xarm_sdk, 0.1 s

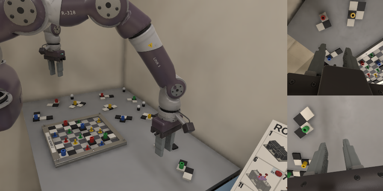R 513 -337 118, 0 1 -100, -99 -17 0, 34. L 333 349 201, 0 0 -100, 57 -82 0, 39. Base. Camera 132 -739 533, 53 75 -39, 83 -55 7
right.set_servo_cartesian([512.8, -336.6, 117.6, -180.0, 0.3, -80.3])
right.set_gripper_position(305)
left.set_servo_cartesian([333.1, 348.8, 201.3, 180.0, -0.2, 35.1])
left.set_gripper_position(354)
base.move(0.0, 0.0, 0.0)

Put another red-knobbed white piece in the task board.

right.set_servo_cartesian([512.8, -336.3, 116.4, -180.1, 0.2, -80.4])
left.set_servo_cartesian([333.0, 354.9, 187.6, 179.9, -0.2, 35.1])
left.set_gripper_position(310)
